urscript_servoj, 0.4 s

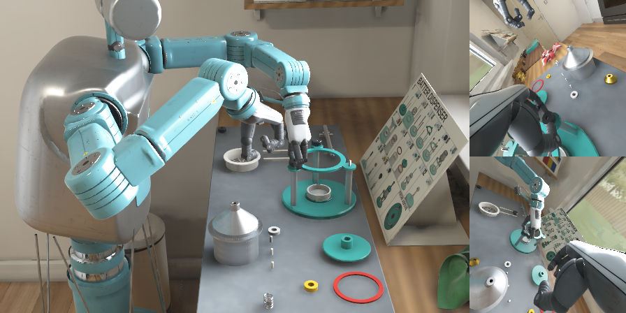R joints 121 78 -79 120 105 -76 5, 450 -291 273, 0 0 -100, 77 64 0, 13, tips 17 27 106, 17 67 108, 6 43 74. L joints 102 16 -87 85 96 -56 -12, 531 -57 130, 0 0 -100, -19 98 0, 9, tips 18 -29 106, 18 -64 108, 7 -43 64. Torso joints 199. Base. Camera 437 -1473 865, -3 89 -45, 100 2 -3
servoj([2.1202, 1.3698, -1.3724, 2.0883, 1.8385, -1.3323, 0.0925]) # right
rq_move(219) # right
set_thumb([0.017, 0.027, 0.106]) # right
set_index([0.017, 0.067, 0.108]) # right
set_middle([0.006, 0.043, 0.074]) # right
servoj([1.7887, 0.2806, -1.5245, 1.4833, 1.6829, -0.9828, -0.2132]) # left
rq_move(230) # left
set_thumb([0.018, -0.029, 0.106]) # left
set_index([0.018, -0.064, 0.108]) # left
set_middle([0.007, -0.043, 0.064]) # left
set_torso([0.199])
set_base([0.000, 0.000, 0.0000])

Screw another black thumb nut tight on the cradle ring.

servoj([2.1193, 1.3705, -1.3730, 2.0886, 1.8382, -1.3312, 0.0918]) # right
set_middle([0.006, 0.044, 0.074]) # right
servoj([1.7262, 0.0127, -1.3774, 0.9206, 2.0016, -1.4718, -1.2511]) # left
rq_move(255) # left
set_thumb([0.017, -0.032, 0.104]) # left
set_index([0.019, -0.057, 0.105]) # left
set_middle([0.007, -0.044, 0.063]) # left
